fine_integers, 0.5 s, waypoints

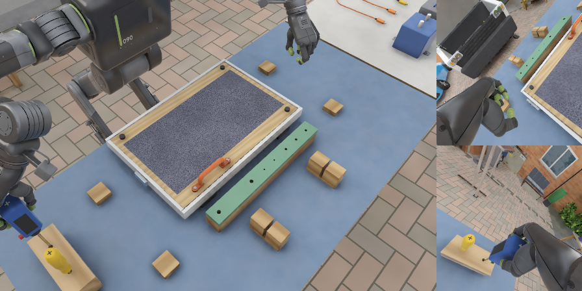R 409 -552 244, -1 -1 -100, -4 -100 1, 36, tips 14 22 124, 21 72 126, 4 73 126, -12 65 121, -27 88 110. L 482 297 183, 0 0 -100, -94 34 0, 10, tips 17 -29 106, 18 -64 107, 7 -44 74, -10 -40 66, -22 -39 60. Base. Camera 925 -498 904, -42 43 -80, 71 70 0
40916,-55242,24385,31340,-574,-170,3591,1432,2161,12426,2093,7203,12564,385,7301,12574,-1228,6543,12136,-2719,8774,10965,48175,29657,18320,-18098,25676,9,978,1745,-2917,10633,1791,-6437,10747,660,-4352,7361,-997,-4049,6567,-2151,-3923,5960,0,0,0

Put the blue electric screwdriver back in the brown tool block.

40960,-55231,24036,31335,-563,-171,2091,1837,5671,11217,1971,5010,11944,414,6036,12179,-1229,6591,12134,-2718,8871,10967,48165,29670,18326,-18105,25684,-15,1000,1745,-2905,10684,1791,-6424,10748,661,-4355,7305,-1002,-4044,6528,-2121,-3942,5944,-1,7,2
